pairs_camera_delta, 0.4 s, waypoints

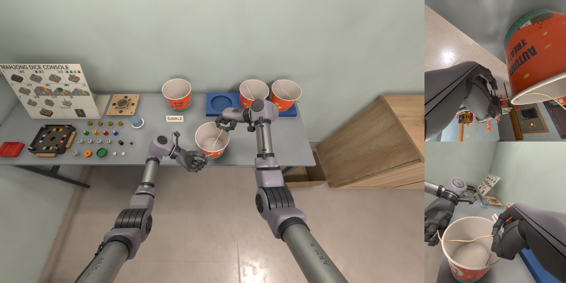R 40 -59 743, -40 55 73, -79 -61 2, 0, tips 14 42 108, 21 48 109, 5 45 63, -12 43 56, -28 40 51. L -21 88 732, 98 7 -20, -10 -69 -72, 4, tips 15 -33 109, 22 -60 110, 5 -43 74, -11 -40 66, -27 -38 60. Base. Head 0 62. Camera 1596, 0 -47 -88

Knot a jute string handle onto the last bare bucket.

R: position x=-5 y=+5 z=-26 rotation rx=+0.7 ry=-4.4 rz=-1.9 thumb thumb_x=+2 thumb_y=+7 thumb_z=-4 index index_x=-1 index_y=-7 index_z=-4 middle middle_x=+0 middle_y=+0 middle_z=+0 ring ring_x=+0 ring_y=+0 ring_z=+0 little little_x=+1 little_y=-1 little_z=+2 | L: position x=-8 y=-19 z=-24 rotation rx=-21.9 ry=-16.3 rz=-24.9 grip=-1 thumb thumb_x=+0 thumb_y=+1 thumb_z=+1 index index_x=+0 index_y=+0 index_z=+0 middle middle_x=+0 middle_y=+0 middle_z=+0 ring ring_x=+0 ring_y=+0 ring_z=+0 little little_x=+0 little_y=+1 little_z=+0 | base forward=+0 left=-1 turn_left=+0.0
